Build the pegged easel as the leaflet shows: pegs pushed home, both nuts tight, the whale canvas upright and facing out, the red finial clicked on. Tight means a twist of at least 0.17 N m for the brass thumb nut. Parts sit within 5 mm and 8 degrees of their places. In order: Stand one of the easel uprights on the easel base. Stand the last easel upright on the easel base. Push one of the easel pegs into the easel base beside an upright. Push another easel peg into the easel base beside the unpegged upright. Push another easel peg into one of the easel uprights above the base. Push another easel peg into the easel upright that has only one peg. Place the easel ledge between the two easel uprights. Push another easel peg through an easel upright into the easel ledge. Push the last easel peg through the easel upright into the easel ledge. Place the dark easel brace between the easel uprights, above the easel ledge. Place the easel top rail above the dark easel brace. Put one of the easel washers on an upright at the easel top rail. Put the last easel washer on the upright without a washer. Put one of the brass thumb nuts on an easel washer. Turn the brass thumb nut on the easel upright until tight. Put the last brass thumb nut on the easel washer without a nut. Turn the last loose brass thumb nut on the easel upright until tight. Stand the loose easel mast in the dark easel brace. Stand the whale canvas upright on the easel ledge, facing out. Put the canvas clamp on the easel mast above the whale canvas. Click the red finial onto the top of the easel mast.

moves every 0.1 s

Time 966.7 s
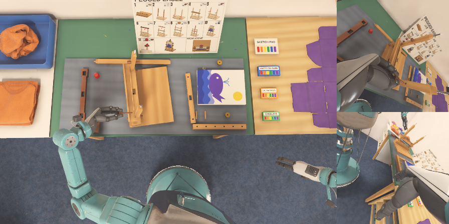C579 R631752236500600500414500551096t515488623i521606624m504606625e653700156 L450729291597520513524431432005t515463624i525442626m506444625e419737204

L506501501500498504500
L511501501500496507500
L509501500500496505500
hold
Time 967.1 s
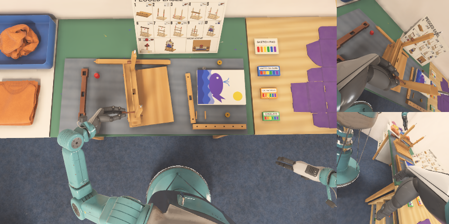C579 R631752236500600500414500551096t515488623i521606624m504606625e653700156 L452730292595526517530432433005t515463624i525442626m506444625e419737203

hold
L500500500
hold
L501500500
L502500500
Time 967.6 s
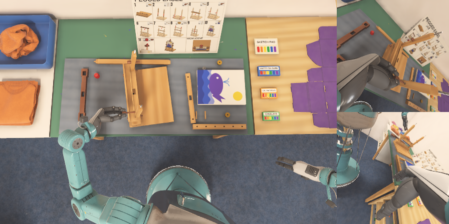C579 R631752236500600500414500551096t515488623i521606624m504606625e653700156 L453730292595526518531432433005t515463624i525442626m506444625e419738203

L503500501
L504500501
L504500501
L503500500
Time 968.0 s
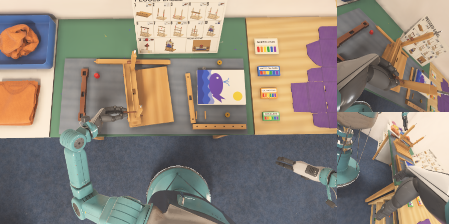C579 R631752236500600500414500551096t515488623i521606624m504606625e653700156 L454730292595526518531432433005t515463624i525442626m506444625e420738203

L502501500
hold
L501500500
hold
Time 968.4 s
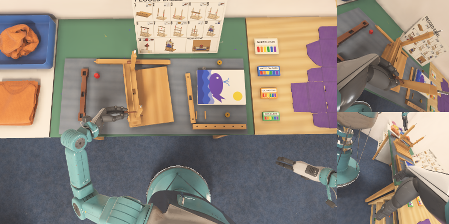C579 R631752236500600500414500551096t515488623i521606624m504606625e653700156 L455730292595526518531432433005t515463624i525442626m506444625e420738203

hold
L505501501
L511503502t501491497i498507497m500502499
L514504502
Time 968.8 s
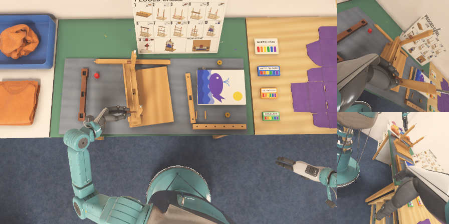C579 R631752236500600500414500551096t515488623i521606624m504606625e653700156 L457731293595526518531432433005t515463624i525442626m506444625e420738204

L514503502500500499500
L513503502
L512503502
L508502501
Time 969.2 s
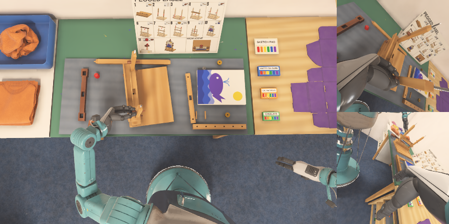C579 R631752236500600500414500551096t515488623i521606624m504606625e653700156 L463732293595526518531432433005t514463624i524442625m506444625e422740204

hold
L501501500
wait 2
Lt501496499i499504499m500501500
Lt500499500i500500501m500500501
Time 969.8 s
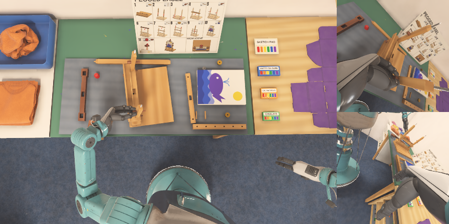C579 R631752236500600500414500551096t515488623i521606624m504606625e653700156 L463732293595525518531432433005t515463624i524442625m506444625e422740204

Lt500501500i500499500m500499500
Lt500502500i500499500m500498500
Lt500503500i500498499m500497499
Lt500504500i500497499
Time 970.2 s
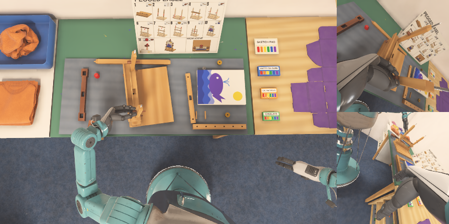C579 R631752236500600500414500551096t515488623i521606624m504606625e653700156 L463732293595526518531432433009t515464624i525439626m506441625e422740204

Lt500509500i500493499m500492499
Lt500510501i499495500m500494500
Lt501510501i499497500
hold
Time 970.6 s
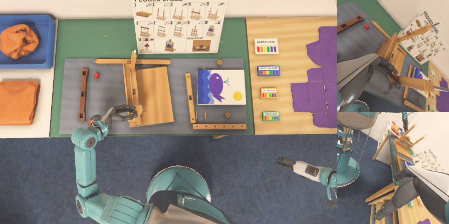C579 R631752236500600500414500551096t515488623i521606624m504606625e653700156 L463732293595526517531432433024t515474624i524434625m506435625e422740204

L495498499500501501500t501500500
L485496497501502501500t500498500
L481496497503505504500t500497500
L484497499506509507500
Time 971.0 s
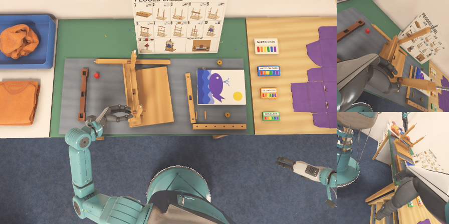C579 R631752236500600500414500551096t515488623i521606624m504606625e653700156 L458731292595529513530435430023t515472624i524434625m506435625e420738204

L489498501508512510500
L490500501509513511500
L490501500509513511500
L490502500508513511500
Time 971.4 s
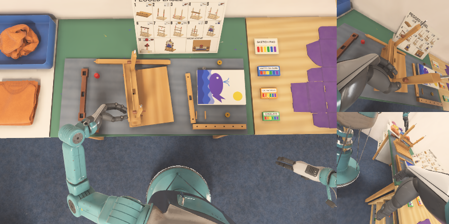C579 R631752236500600500414500551096t515488623i521606624m504606625e653700156 L454731292591541502525448419022t515472624i524434625m506435625e416735207

L490502500508514511500
L490503500508514510500
L490503500509513510500t500505500i500496500m501495500
L491503500509513511500
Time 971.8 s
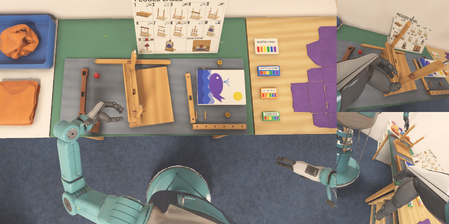C579 R631752236500600500414500551096t515488623i521606624m504606625e653700156 L449733292582556490514463408026t515474624i524433625m506433625e413732209

L491504499508513511500t500504500
L491505499508513510500
L490506499508513510500
L491506499509514511500
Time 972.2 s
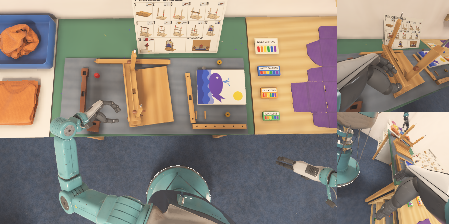C579 R631752236500600500414500551096t515488623i521606624m504606625e653700156 L444736291570569483500476403031t515476624i524430625m507430625e411729211

L491506499509514511500
L491506499508513510500
L491506499508513510500
L492507498508513510500
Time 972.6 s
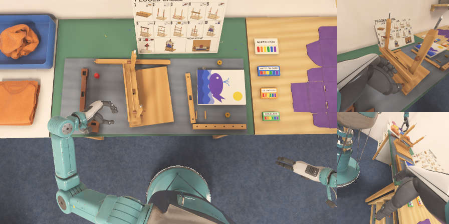C579 R631752236500600500414500551096t515488623i521606624m504606625e653700156 L440739290555581480483487402031t515476624i524430625m507430625e409727211

L492507498509514511500
L491507498509514511500
L491507498508514510500
L492508497508513510500
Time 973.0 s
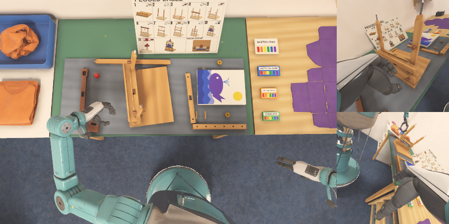C579 R631752236500600500414500551096t515488623i521606624m504606625e653700156 L436742290540590481468494406031t515476624i524430625m507430625e408726211

L492508497508513510500
L491507497509514510500
L491508497508514510500
L492508497508513510500
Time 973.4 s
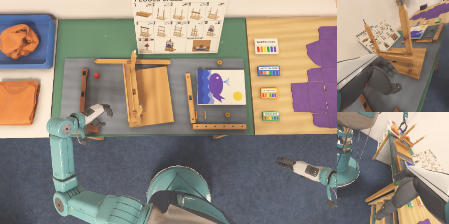C579 R631752236500600500414500551096t515488623i521606624m504606625e653700156 L432746289521597487448499415031t515476624i524430625m507430625e408725210

L492508497508513510500
L492508497509514510500
L492509497508514510500
L492509496508513510500
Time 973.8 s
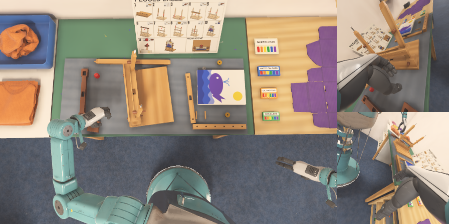C579 R631752236500600500414500551096t515488623i521606624m504606625e653700156 L428750288505600497432501427031t515476624i524430625m507430625e408725207

L493506497506510507500
hold
L499501500500501501500
hold
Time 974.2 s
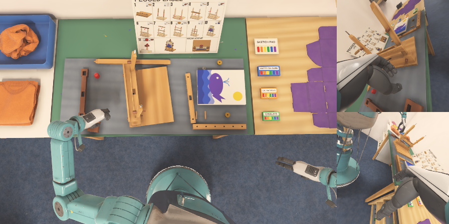C579 R631752236500600500414500551096t515488623i521606624m504606625e653700156 L426751287500600500427500431031t515476624i524430625m507430625e408725206

hold
B500501501
B505505509
B514512524
B525520540
